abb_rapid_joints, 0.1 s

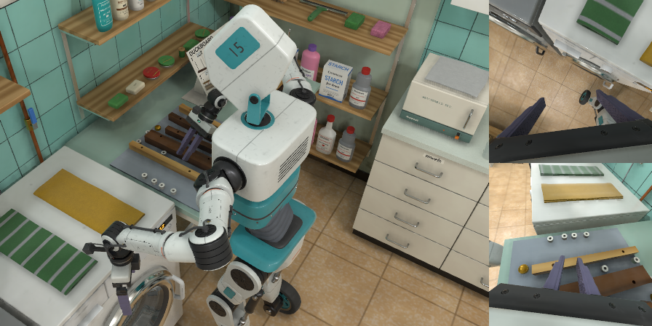R joints 95 49 -120 116 -92 25 -10, 428 -58 890, 18 62 -77, 96 -28 0, 30. L joints 55 136 -78 130 100 -64 35, 149 517 947, 0 0 -100, 64 -76 -1, 128. Torso joints 386. Base. Camera -519 990 2254, 38 -60 -71, -82 -57 5
T_ROB_R: MoveAbsJ [94.8,48.7,-120.0,116.5,-91.9,25.5,-10.4], vmax, fine, tool0;
T_ROB_R: g_MoveTo 29.6;
T_ROB_L: MoveAbsJ [54.8,135.6,-78.2,130.3,100.4,-64.2,35.0], vmax, fine, tool0;
T_ROB_L: g_MoveTo 128.0;
Set_torso [386.0];
Set_base [0.0,0.0,0.0];

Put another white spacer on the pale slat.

T_ROB_R: MoveAbsJ [92.7,41.3,-117.7,114.1,-90.2,26.2,-12.7], vmax, fine, tool0;
T_ROB_L: MoveAbsJ [54.9,135.7,-78.1,130.3,100.5,-64.3,34.9], vmax, fine, tool0;
Set_base [-0.1,0.0,0.0];
